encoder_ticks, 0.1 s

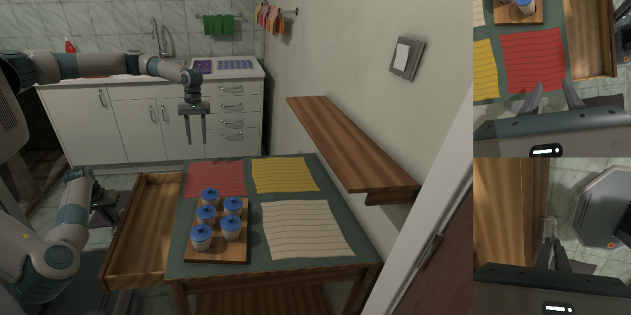R joints 48 20 -99 124 -147 86 16, 342 25 687, 14 18 -97, -99 1 -14, 12. L joints 81 45 -86 89 92 -79 -47, 660 261 896, 0 -21 -98, -100 -1 0, 50. Torso joints 708. Base. Camera 764 -714 1437, 5 84 -54, 100 -8 -2
2591,2272,918,3458,377,3028,2225,12,2965,2565,1069,3061,3098,1151,1512,50,708,0,0,2048

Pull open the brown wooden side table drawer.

2589,2267,917,3462,391,3038,2226,8,2965,2565,1069,3062,3097,1151,1512,50,708,0,0,2048
